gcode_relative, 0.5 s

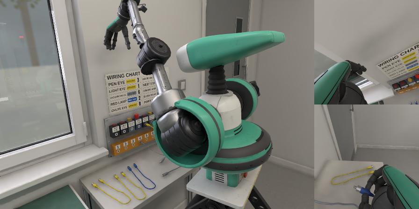R 325 -432 175, 50 -19 -85, -45 -89 -7, 2, tips 19 34 106, 18 57 109, 7 45 62, -10 43 56, -22 42 51. L 515 -20 690, 3 0 -100, -100 0 -3, 96, tips 15 12 123, 21 -106 124, 4 -106 125, -13 -107 122, -28 -104 102. Base. Camera -227 649 666, 60 -75 -27, -79 -61 -5

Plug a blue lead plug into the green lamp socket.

T1 G91 G1 X15.2 Y9.8 Z9.8 A1.0 B1.7 C3.8 S0.0
